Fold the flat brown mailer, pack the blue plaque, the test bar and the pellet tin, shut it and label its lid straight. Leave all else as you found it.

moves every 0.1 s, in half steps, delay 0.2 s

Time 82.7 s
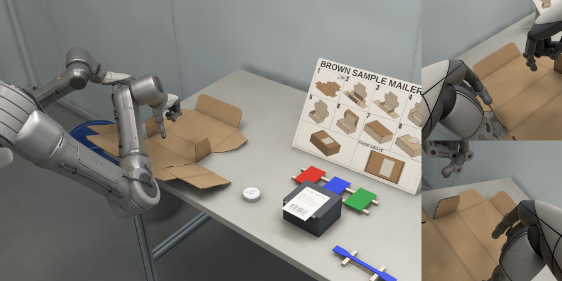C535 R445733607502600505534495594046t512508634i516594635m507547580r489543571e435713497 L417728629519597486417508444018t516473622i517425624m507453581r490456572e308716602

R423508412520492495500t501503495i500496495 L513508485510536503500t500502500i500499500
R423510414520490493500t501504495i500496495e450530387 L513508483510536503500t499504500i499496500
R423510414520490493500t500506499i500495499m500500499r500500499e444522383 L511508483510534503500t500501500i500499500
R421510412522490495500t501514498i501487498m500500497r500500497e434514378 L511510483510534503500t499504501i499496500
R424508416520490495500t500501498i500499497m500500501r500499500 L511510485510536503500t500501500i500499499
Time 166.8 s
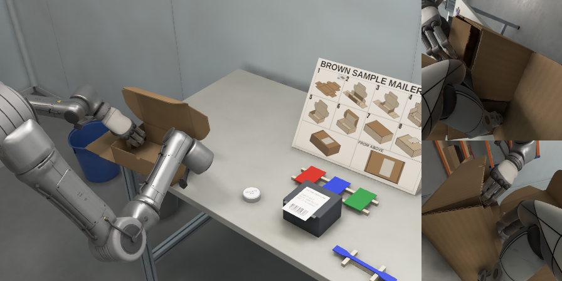C535 R460751590521571567423470556045t514522633i525584635m506583635r489580632e429720469 L415760625537584540428499569000t518456634i521442635m506444634r488445631e295702620

R498506506500500492500t500506499i499493499m500497500r500498500 Lt503470485
R500504506502500492500t500508499i499493499m500497500r500497500 Lt503470485
R500504504503500490500t500509498i499493499m500497499 Lt503470485
R500504502501500490500t500510498i500493499m500497499r500498500 Lt503470485
R500506502499502488500t500510498i500493499m500497500r500498500 Lt503470485
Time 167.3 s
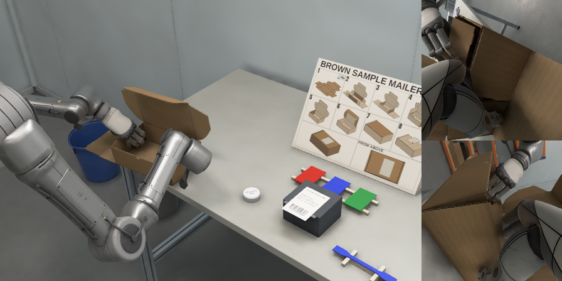C535 R461752591525569568421474556037t515526633i524579635m506578635r489576632e428721469 L415760625537584540428499569000t518456634i521442635m506444634r488445631e295702620

R500506502499502488500t500510498i500493499m500497500 Lt503470485
Rt499510498i499493499m500497500r500498500 Lt503470485
Rt499511498i499492499m500497500r500498500 Lt503470485
Rt499512497i499492498m500497499 Lt503470485
Rt499513497i499491498m500497499r500498500 Lt503470485r501503499
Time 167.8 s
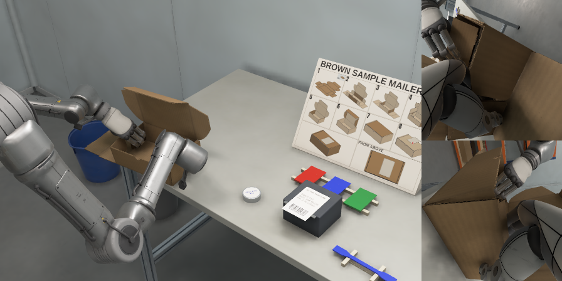C535 R461752591532567567420481557027t515531633i525575635m506574634r489573632e427721469 L415760625537584540428499569000t518456634i521442635m506444634r488446631e295702620

Rt499509498i500493499m500499500r500498500 Lt503470485
R498502502t498505499i500496499m500501501 Lt503470485
Rt498505499i500496499 Lt503470485
R498506504500498498500t498505499 Lt503470485
R500510504498498494500t498508498i499494499m500499500 Lt503470485
R502510502496498494500t499516496i499491498m500497499 Lt504470485
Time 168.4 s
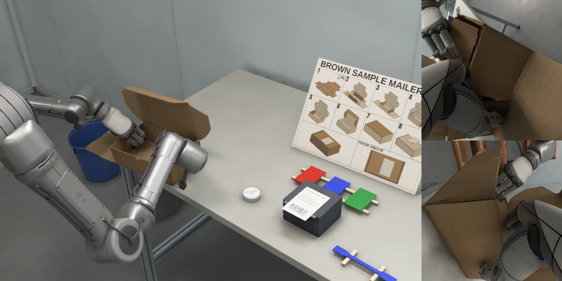C535 R461752592532567567420481557026t515531633i525574635m506572634r489570631e427721469 L415760625537584540428499569000t518456634i521442635m506444634r489445631e295702620

R502510500496500494500t499518495i499490498 Lt504470485
Rt499518495i499489498m500497499r500499500 Lt504470485
Rt498515496r500498500 Lt504470485
Rt498513496i500490498 Lt504470485
Rt497512497i500491498m500499500 Lt504470485
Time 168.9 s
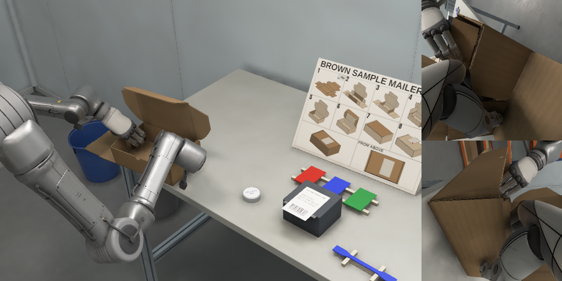C535 R462753591534566566419486556022t516533633i524573635m506570634r489569631e427721469 L415760625537584540428499569000t518456634i521442635m506444634r489445631e295702620

Rt498514496i500490498 Lt504470485
R500510500498500498500t499525491i499484495m500496498 Lt504470485
R502510500496500496500t499527490i498483495m500495498 Lt504470485
R502512498494500494500t499527490i498482495m500494499r500499500 Lt504470485
R502512498494500494500t499526490 Lt504470485r500504498
R502514498494500494500t499526490m500494498 Lt504470485
R502516498494500494500t498526490 Lt504470485
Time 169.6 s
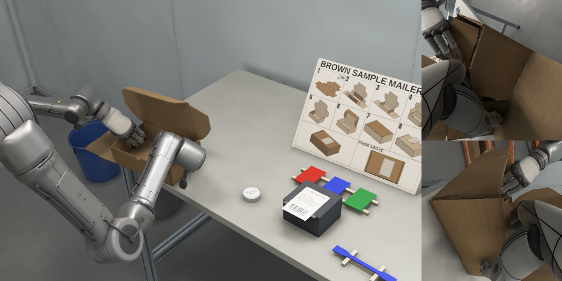C535 R462753591536567566418488556020t516535633i525572635m506569634r489568631e427721469 L415760625537584540428499569000t518456634i521442635m506444634r489445631e295702620

R502516498496500496500t498525490 Lt504470485
R502514496t498525490 Lt504470485
R504510496t498526490 Lt504470485
R504504496t497525490i499481494 Lt504470485
R504500496t497525490 Lt504470485
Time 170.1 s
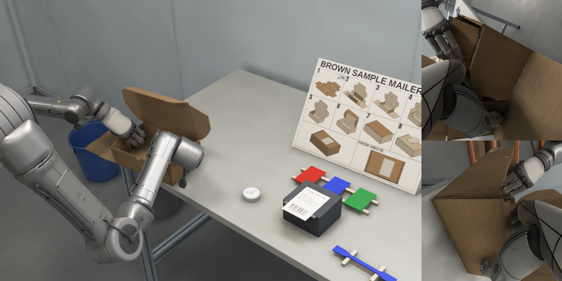C535 R462753591538566565418492556019t516535633i524573635m506568634r489567631e427721469 L415760625537584540428499569000t518456634i521442635m506444634r489446631e295702620

R504496498t497525490 Lt503470485r500503499
Rt497525490 Lt503470485
Rt496525490 Lt503470485
Rt496525490 Lt503470485
Rt496525490 Lt503470485r500504498
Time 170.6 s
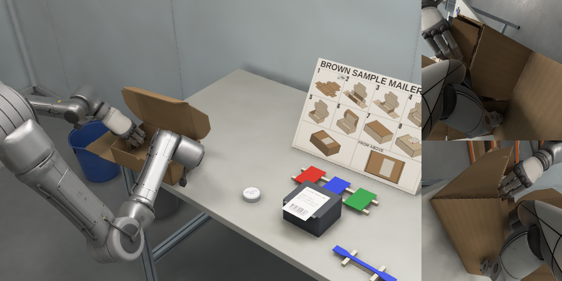C535 R462752591538567564418492556019t516535633i526573635m506569634r489567631e428721469 L415760625537584540428499569000t518456634i521442635m506444634r489446631e295702620

Rt496524490 Lt503470485
Rt496524490 Lt503470485
Rt496524490 Lt503470485
R502500496t495524490 Lt503470485
R502502496t495523491i498483495 Lt503470485
R500502498t494520492i498484495m500495498 Lt503470485r500503499
R500502498t495514495i499489497m500497498 Lt503470485
R500502498t499504499i500497500m500499500 Lt503470485
R500506500t500501500i501500500m500501500 Lt503470485r500504498
R500512500t500500499i501500500r500501500 Lt503470485
R500518500t500503500i499496499m500501501r499500500 Lt503470485
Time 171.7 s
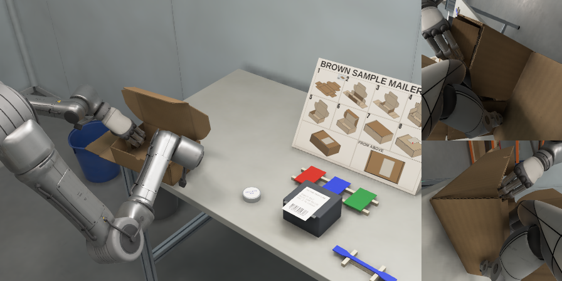C535 R462753591538567564418492556021t516534633i525574635m506569634r489567631e427721469 L415760625537584540428499569000t518456634i521442635m506444634r489445631e295702620

Rt501513497i498489498m500498500 Lt503470485
Rt502525492i498483495m500494498r500499500 Lt503470485
R502506498t503530488i499480494m500491497 Lt503470485
R502506498t503529488 Lt503470485
Rt503528488 Lt503470485
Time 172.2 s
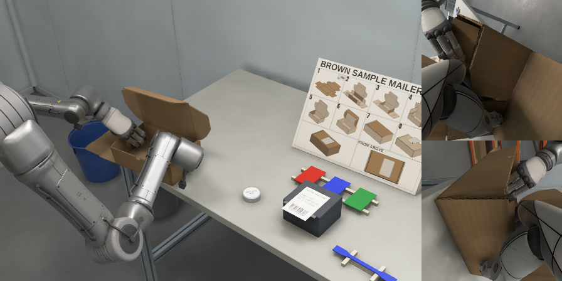C535 R462754591538566564418493557021t516534633i524574635m506570634r488567631e427721469 L415760625537584540428499569000t518456634i521442635m506444634r488446631e295702620

R502506496t503528489 Lt503470485
Rt503527489 Lt503470485
Rt502527489 Lt503470485
R500502498t502527489m499491496 Lt503470485
R502496498t502527489 Lt503470485
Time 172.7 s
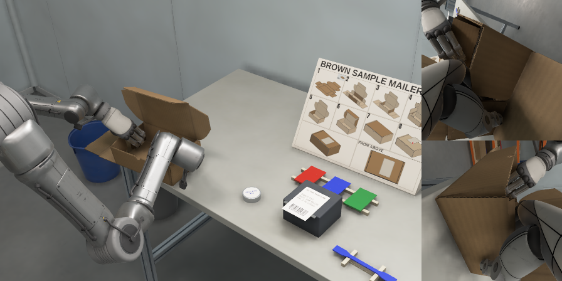C535 R462754591538566564418493556019t516536633i525574635m507570635r489567631e427721469 L415760625537584540428499569000t518456634i521442635m506444634r488446631e295702620

R502492498t502527489 Lt503470485
R502488498t502527489 Lt503470485
Rt502526489i497480494e498502504 Lt503470485
Rt502526489 Lt503470485
Rt502526489 Lt503470485
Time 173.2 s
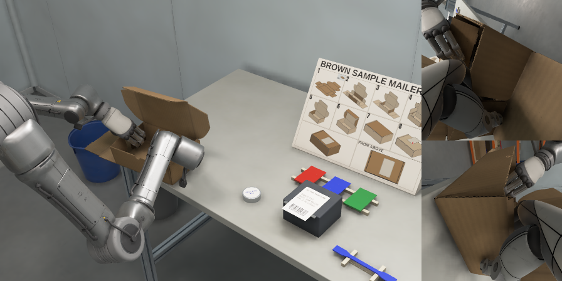C535 R462753591538567564418493556019t516537633i526574635m506570634r489567631e428721469 L415760625537584540428499569000t518456634i521442635m506444634r488446631e295702620

Rt502526489m500490496 Lt503470485
Rt502526489 Lt503470485
Rt502526489 Lt503470485
Rt502526489 Lt503470485
R500498498t502526489 Lt503470485
R500500498t501524490i498481494 Lt503470485
R500500500t501521492i498483495m500492497 Lt503470485
R498502500t500514495i499488497m500494498 Lt503470485
Rt500504499i500497500m500498500 Lt503470485
R498504502t500501500i500501500m500501500 Lt503470485
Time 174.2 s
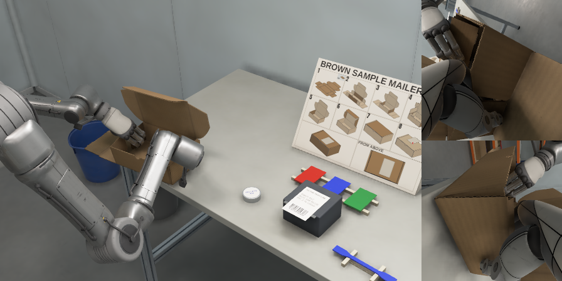C535 R462753591538567564418493556019t516537633i525574635m506570634r489567631e427721469 L415760625537584540428499569000t518456634i521442635m506444634r488446631e294702620

R498508502t500501500r500501500 Lt503470485
R498510502i500496499r500500499 Lt503470485
R498508500t501510497i499491498m500497499 Lt503470485
R500506498t502520494i499486497m500494499 Lt503470485
Rt503531488i498482495m500492498r500500501 Lt503470485
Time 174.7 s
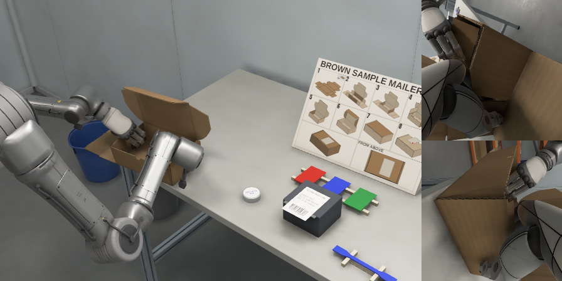C535 R462754591538567564418493557023t516533634i525575635m506571635r489567631e427722469 L415760625537584540428499569000t518456634i521442635m506444634r488446631e295702620

Rt503530488m500492498 Lt503470485
R498502498t503529488i498483495m500492497 Lt503470485
R498502498t503529488 Lt503470485
Rt503528488 Lt503470485
Rt503528488 Lt503470485
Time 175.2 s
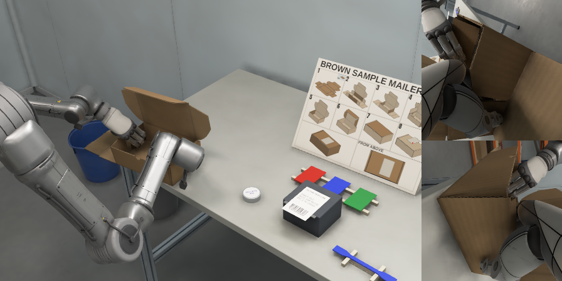C535 R463755591538567564418493556017t516537633i524572635m507569635r489567632e427722469 L415760625537584540428499569000t518456634i521442635m506444634r488446631e295702620

R498498500t502528488 Lt503470485
R500492500t502528488 Lt503470485
R500488500t502528488 Lt503470485
R500486500t502527488m499491497 Lt503470485
Rt502527488 Lt503470485
Rt502527488m499490496 Lt503470485
Rt502526488i499482494r500495498 Lt503470485
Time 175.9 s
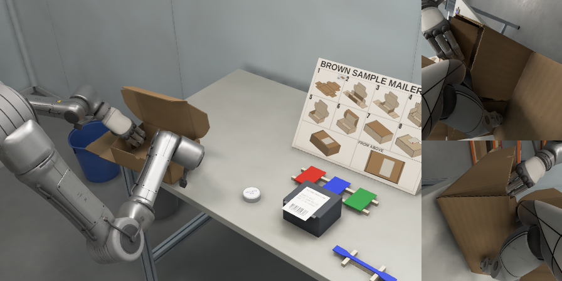C535 R463753591538567564418493556017t517538633i524573635m507570635r489567632e428721469 L415760625537584540428499569000t518456634i521442635m506444634r488446631e294702620

Rt502526489 Lt503470485
Rt502526489m500490496 Lt503470485
Rt501526489 Lt503470485
R500500498t501526488 Lt503470485
R500508498t501526489 Lt503470485
R500514500t501526489 Lt503470485
R500510500504500504500t501526489 Lt503470485
R498504500507500510500t501523491i498485496m500492497r500498499 Lt503470485
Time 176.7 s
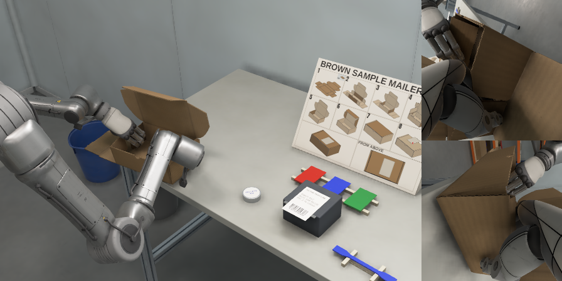C535 R463753591538567564418493556016t517538633i526572635m506569635r489566631e428721469 L415760625537584540428499569000t518456634i521442635m506444634r488446631e294702620

R498502498507500512500t500518493i498489497m500494497 Lt503470485
R498502498507500512500t500520492i498488497m500493497 Lt503470485
Rt501523491i498486496m499492497 Lt503470485
Rt501526489i498485495m499490496 Lt503470485
Rt501528488i498484495r500496499 Lt503470485
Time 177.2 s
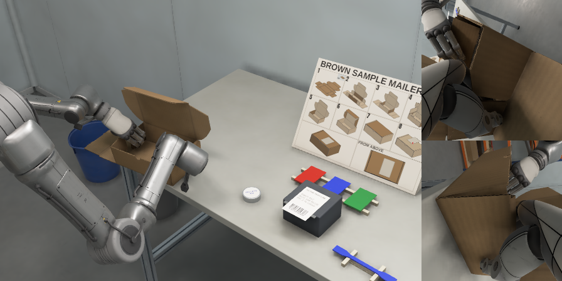C535 R463755591534566567419484556017t516537633i525572635m507569635r489567631e428721468 L415760625537584540428499569000t518456634i521443635m506444634r488446631e295702620

Rt501527488 Lt503470485
Rt501527488i498485495 Lt503470485
Rt501527488 Lt503470485
R498500500502500502500t501527489 Lt503470485
R498502500506500508500t501527489r500495499 Lt503470485
R498502500507500512500t501527488 Lt503470485
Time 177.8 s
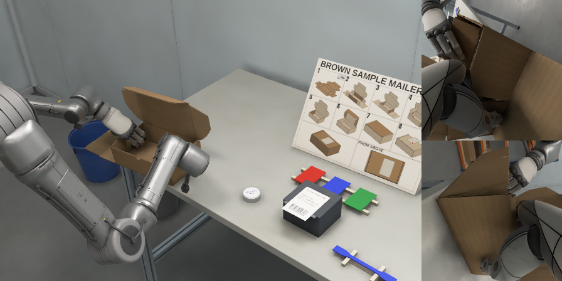C535 R463755591533566568419483556016t517538633i525571635m506569635r488567631e428721468 L415760625537584540428499569000t518456634i521443635m506444634r488446631e295702620

R498502500509500515500t501527488 Lt503470485
R498502500509500515500t501527489 Lt503470485
Rt501527489i499487496 Lt503470485
R498502502t501527488 Lt503470485
R498502502502500504500t501527488 Lt503470485
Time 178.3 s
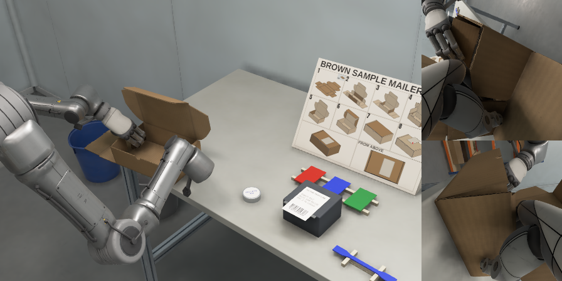C535 R463754591527564572420473554016t517538633i525570635m506569635r488569632e429721467 L415760625537584540428499569000t518456634i521443635m506444634r488446631e295702620

Rt500527488 Lt503470485
Rt500527488r500493497 Lt503470485
Rt500527489 Lt503470485
R496502502498502500500t500527489r500492497 Lt502478491i501513495m500505497r500502499
R496502502494502494500t500527489m500489495 Lt501494498i500504499m500502499r500501500
R496502502493500490500t500527489 Lt500501500i499500500m500499500r500499500
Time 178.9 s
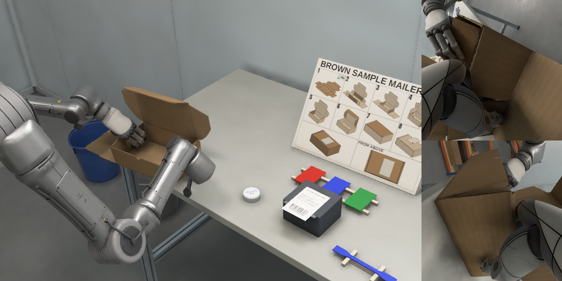C535 R463754591526564572421472554015t517538633i526570635m506569635r489569632e429721467 L415760625537584540428499569000t518456634i521443635m506444634r488446631e295702620

R498502502491500485500t500527489 Li499499500
R498502502489500483500t500527489 L492508498t500499499i500498500m500499500r500499500
R498502502487500483500t500526489m499490496 L483472483t500499499m500498500r500498500
R498502502489500485500t500526489e493504512 L472434464t500501499i500495500m500497500r500496500
R498502500493500490500t500526488r500496499 L468402454t499507500i501491500m500492500r500492500
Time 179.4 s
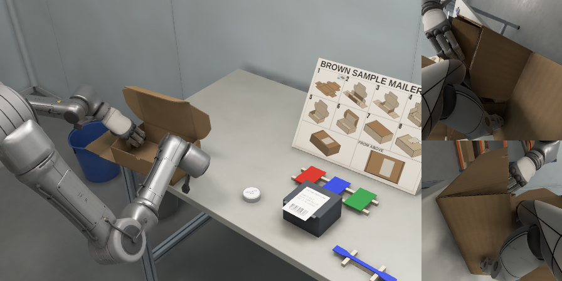C535 R463754591533566568418484555014t517538633i525570635m507568634r488566631e429721468 L415760625536584540428499569001t517459634i521442635m506442635r488444631e294702620

Rt500527488 L466398454t498510500i501489500m500491500r500492500
Rt500527488r500498499 L453408471t499507501i501494501m500493501r500490500
Rt500527488r501499499 L436420493i503498501m500496501
Rt500527488 L417440524
Rt500527488r500497499 L403456545
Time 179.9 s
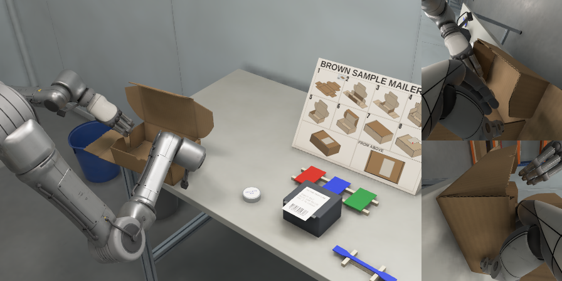C535 R463754591538567564417493556014t517538633i525570635m506567634r488565631e428721469 L406739615536584540428498569020t516467634i522430635m506432635r488434631e285698622

Rt500527488 L399468555
Rt499527488 L407474549
Rt499527488 L442484531
Rt499527488 L479494511
Rt499527488
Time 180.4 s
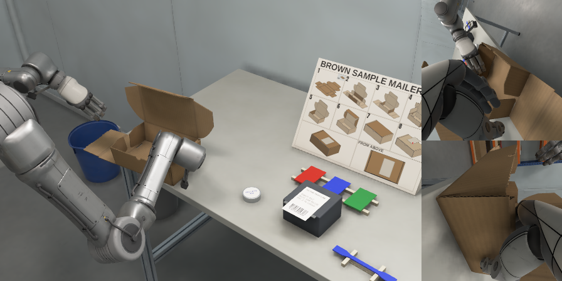C535 R463754591538567564417493556014t517538633i525570635m506567634r489565631e428721469 L383728625536584540428498569021t515468634i525431636m506431635r488430631e262679627

Rt499527488
R500502498t499527488
Rt499527488
Rt499527488 L498498498
Rt499527488 L498498496
Rt499527488
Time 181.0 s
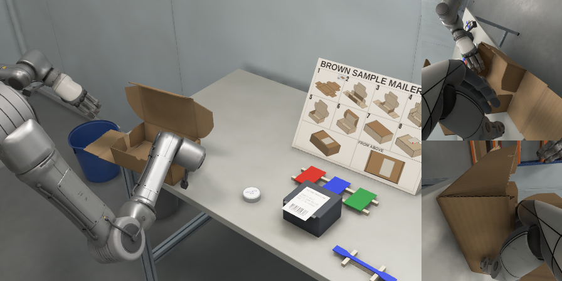C535 R463754591538567564417493556014t517538633i525570635m506567634r488565631e428721469 L380727627536584540428498569021t515468634i525431636m506431635r488430631e259676628

Rt499527488
Rt499527488
Rt499527488
Rt498527488 Lt499503501i500495500m500499500
Rt498527488 Lt496521502i501474499m500484500r500493501
Rt498527488 Lt493545497i501448490m501458496r500475501
Rt498527488 Lt492557486i500445483m500442485r500451493
Rt498527488 Lt494548479i499459481m500447478r501441480
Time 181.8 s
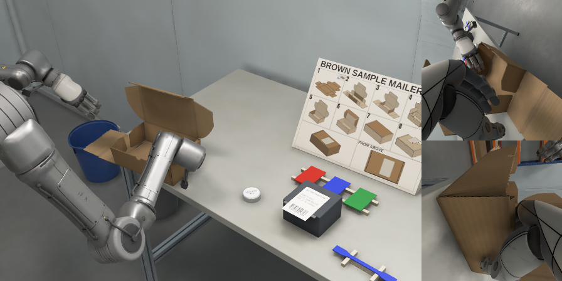C535 R463754591538567564417493556014t517538633i525570635m506567634r488565631e428721469 L380727627536585540428498569035t514475636i525421636m506426636r488428631e259676628

Rt498527488 Lr501459481
Rt498527488m500492497 Li500489491m500487490
Rt498527488 Lt499514489i500495495r500491492
Rt498527488
Rt498527488
